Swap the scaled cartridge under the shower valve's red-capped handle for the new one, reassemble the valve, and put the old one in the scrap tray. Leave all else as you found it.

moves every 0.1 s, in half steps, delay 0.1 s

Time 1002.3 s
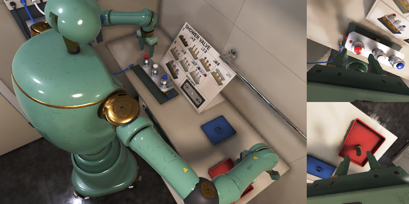C557 R601715306500600500474500403050e540643271 L499700463500600500572500430064e432663481

R498476500
R498484500
R498492500
hold
hold
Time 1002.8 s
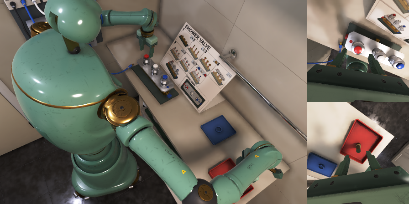C557 R601711306500600500474500403050e539643271 L499700463500600500572500430064e432663481

R498498500500502500500
R494498502500504500500
R488496507500510500500
R482494509500516500500
R477494513500522500500
R473492517500526500500
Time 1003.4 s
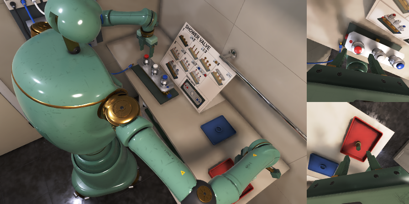C557 R599711307500600500467500406050e538643270 L499700463500600500572500430064e432663481

R469490519500530500500e488508491
R467490522500532500500 Le500504496
R465488524502532500500e488508491
R463488522502534500500
R465490520500534502500
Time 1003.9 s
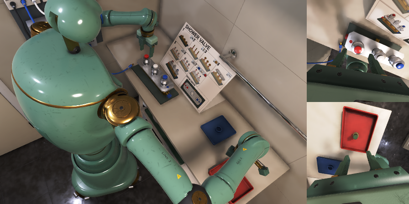C557 R589708314501600500439500421050e534645266 L499700463500600500572500430064e432664481

R467488522500534502500
R467488522500534500500
R465486522500532500500
R465486524500532500500e494508496
R465488524500534500500 Le498498494
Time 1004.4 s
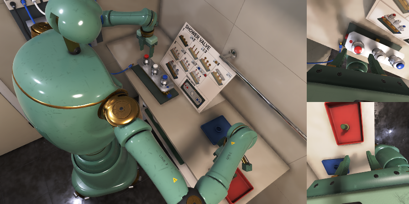C557 R581705319501600499418500442050e532645265 L499700463500600500572500430064e432664481

R465488522502534502500e496506498
R463488522502534502500
R465490522500534500500
R465488522500532500500
R463490520500532502500
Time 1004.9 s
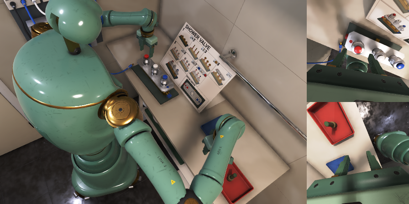C557 R570701326501600499403501475050e531646265 L499700463500600500572500430064e432664481

R463488520500534500500
R465488522500534500500e502508504
R465488522500532500500
R467488522502530502500
R471490519502528502500
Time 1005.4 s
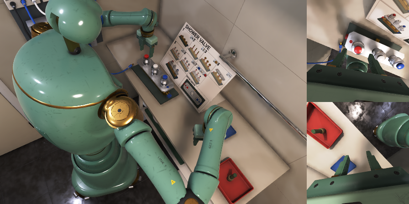C557 R561699332501600499400501504050e532647265 L499700463500600500572500430064e432664481

R477492515500524500500
R480494511500518500500
R486494509500510500500
R492496504500506500500
hold
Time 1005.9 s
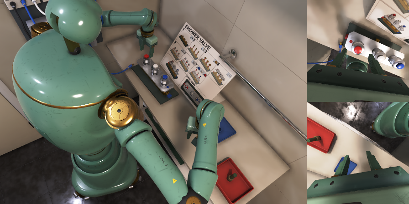C557 R555696336500600499403501524050e534647267 L499700463500600500572500430064e432664481

hold
R494502504502500502500e502488502
R488502511502502506500
R481502519504504510500
R473502529509506514500
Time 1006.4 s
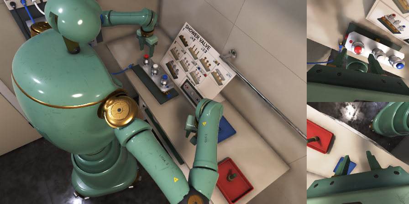C557 R553697337497600501404497527050e535645268 L499700463500600500571500430064e432664480

R464502540511508518500
R454504548513508521500
R446504555515510525500
R441504557515512527500
R441504559517512527500
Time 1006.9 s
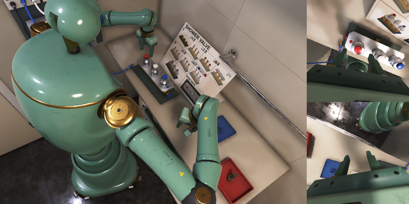C557 R542698350478597513409475533050e541643272 L499700463500600500572500430064e432664480

R441502559517512527500
R441500559517512529500
R441502557517512529500
R443500557517512527500
R441500559519512527500e521488527
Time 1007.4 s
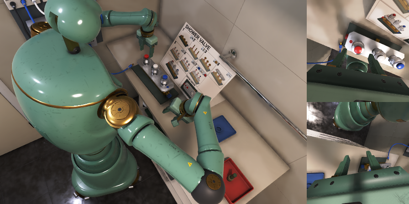C557 R527699365459586528421450537050e546642278 L499700463500600500572500430064e432664480

R443500561519512529500
R443500559517512529500
R445500559517512527500
R445498559517512527500e526504545
R443498557517514527500
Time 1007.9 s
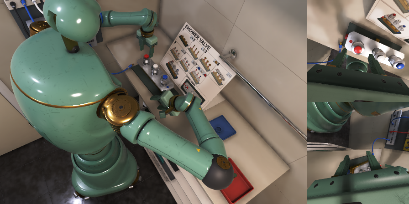C557 R510699383441565548444424534050e555640291 L499700463500600500572500430064e432664480

R445498557517514527500
R448500552517512525500
R452500550515510523500
R460498542513510519500
R469498533511508516500
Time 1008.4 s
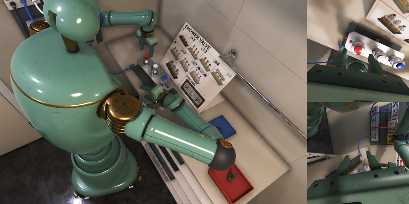C557 R497700397434544561466410528050e559647302 L499700463500600500572500430064e432664480

R481498521508506510500
R489498513504504506500
R492498506
R496500500502500502500
hold
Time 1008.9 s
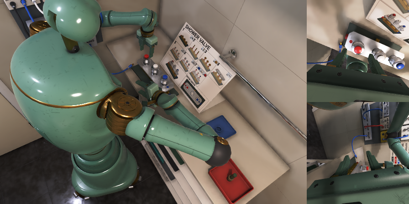C557 R492699403434535566476406525050e559654307 L499700463500600500572500430064e432664480

hold
R500498500
B499496500
B496489500
B493481500
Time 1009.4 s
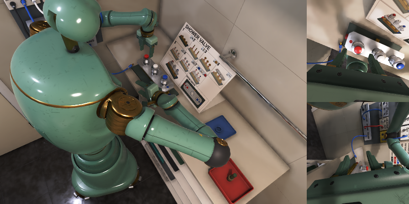C557 R492699403433534566476406524050e559655305 L499700463500600500572500430064e432664479

B491474500
B488468500
B486463500
B486460500
B485457500
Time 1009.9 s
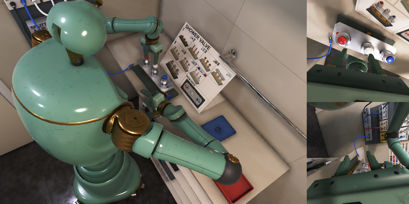C557 R500699385433534566476406524050e568655286 L508700446500600500572500430064e441664460

B484456500
B484457500
B485459500
B487463500
B489468500
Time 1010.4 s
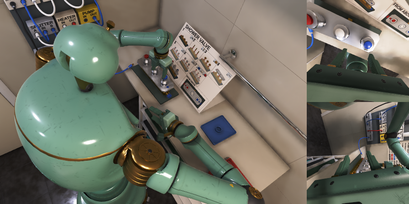C557 R511699362433534566476406524050e579655264 L518700423500600500572500430064e452664438

B491474500
B493481500
B496489500
B499496501
B500499505
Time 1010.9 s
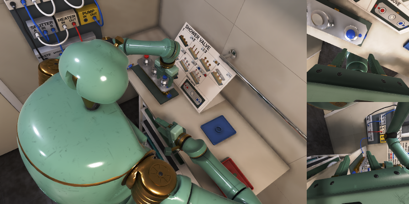C557 R516699352433534566476406524050e583655256 L523700413500600500572500430064e456664429

B500500512
B500500520
B500500527
B500501534
B500501541
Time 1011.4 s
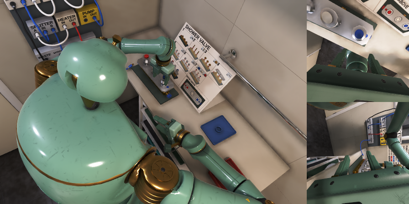C557 R513699357429534561474406522050e587655267 L516700418500600500576500436064e445664429

B500500548
B500500553
B500500559
B500500564
B500500568
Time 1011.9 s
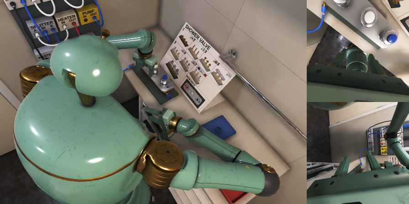C557 R502699368418534545470406516050e593655296 L492700428500600500588500452064e419664424

B500500573
B500500576
B500500578
B500500580
B500500581
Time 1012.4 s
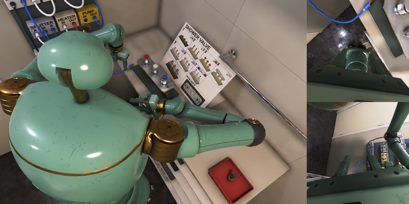C557 R482699379408534520467406507050e590655337 L456700434500600500598500480064e387664409

B500500581
B500500581
B500500580
B500500579
B500500576
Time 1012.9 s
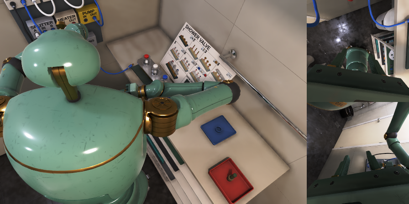C557 R459699384406534490466406497050e574655378 L417700428500600500599500511064e359664383

B500500573
B500500569
B500500565
B500500560
B500500554
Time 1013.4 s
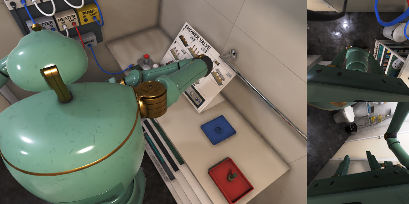C557 R439699382412534466468406488050e552655406 L386700413500600500593500537064e343664355

B500500549
B500500543
B500500535
B500500528
B500500521
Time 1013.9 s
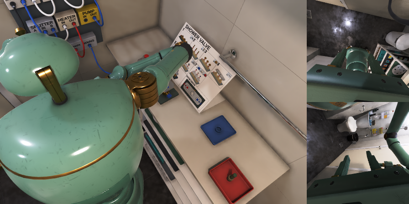C557 R427699378419534451471406483050e536655420 L370700400500600500585500552064e337664338

B500500514
hold
hold
hold
hold
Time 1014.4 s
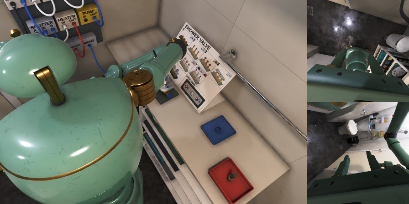C557 R424699377421534449472406482050e533655422 L367700397500600500583500555064e336664335

hold
R502500502502498500500 L502498500504502500500
R502500504504496498500 L504496502508502502500
R504500508508494498500 L508494504512504503500
R507502512510490496503 L512494505518508505500
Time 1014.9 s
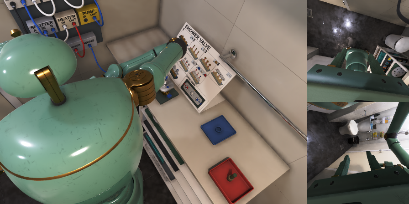C557 R425699378422536448471407479050e533654423 L367700398499600504584499554064e336665334

R511504516514484493500 L516492507522510505500
R513504519518480491495 L516492509524510505500
R513506523520480491500 L516492509524508505500
R513506525520478491500 L518490507524510505500
R515504527522478489500 L518490507524510505500e511534487
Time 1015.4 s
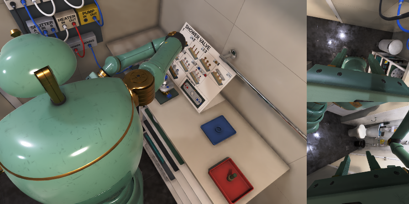C557 R428701384434549443470413460048e531647425 L372697400496596526589492545064e337671331

R515504529522478489500 L516490509524510507500
R513506529522476489500 L518488509524510507500
R513506527522476491503 L518488507524510505500
R515506527522476491500 L516490507524510505500
R515504529522476489496 L516488507524510505500
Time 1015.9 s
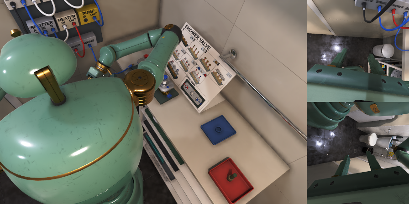C557 R432703393455568442475428435051e525639428 L377694403494586550594487533064e340681326

R515504529522478489500 L518488507524510505500
R515506529524478489500 L518488507524510507500
R515506529524476491500 L520486507524510507500
R513506529522476491500 L520486507524510505500
R513504531522478489500e470468505 L518486507526510505500
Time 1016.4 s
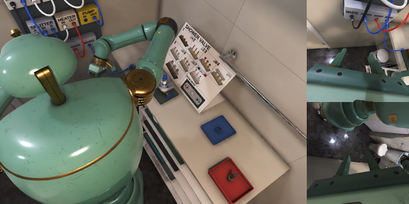C557 R436704400472582449484444419045e520634430 L382691405495574567597487522064e342686322

R516502533522478489500 L518486505526508505500e509524476
R516502533522476489503 L518488505524510505500
R516504533522476489497 L520488507524510505500
R516502533522478491500 L520486505524510505500
R518504533524478491500 L518486505524510507500
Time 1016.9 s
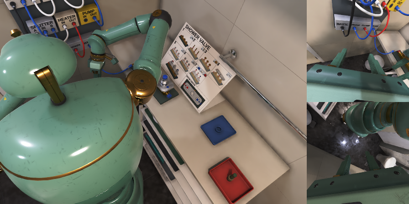C557 R440705410491592463499463407042e513627431 L387688407499556583599487509064e344692316

R518502533524478489500 L518486505524510507500
R516504533522476489500 L518486503526510505500
R514504535522476489500 L520486503526510505500
R514504535522478491500e484492501 L520486503524510505500
R514506533522478491503 L520486503524510505500e499506480
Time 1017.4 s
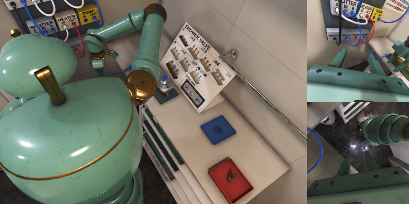C557 R445707421507599485520484403042e507621431 L392684408506533594600493496064e344695309

R514506533522478489500e486496501 L520486505524510505500
R511504532522478491495e490504502 L518486503524510505500e503504482
R511506530520478491494e492508502 L516488501520508505500
R513506531518482489500 L514488499516506503500e505496484
R520514537515484485500e484508503 L506498500508504502500
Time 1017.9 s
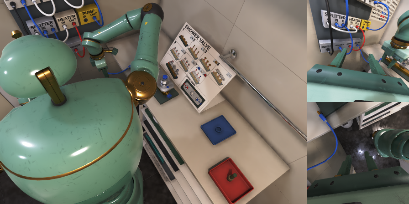C557 R449709430517598506538499408039e503620431 L397681409512514598599499488064e345698306

R518514543515484483500e484518505 L502496500504502500500e504494492
R520522545513486479500e480524507
R518522545515486479503e476518505
R520528541513484479497e476524505
R518526543513484481500
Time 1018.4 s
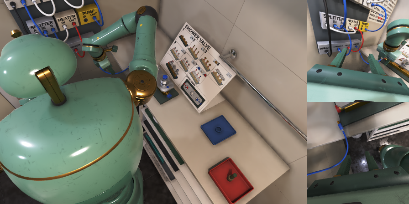C557 R454714442533592522552502415036e498625432 L397680409513512598599499487064e345697305

R520528543515486481500e474520503
R520526545515486481500
R520526543513484481500
R518522543513484481500
R518522541513484481503
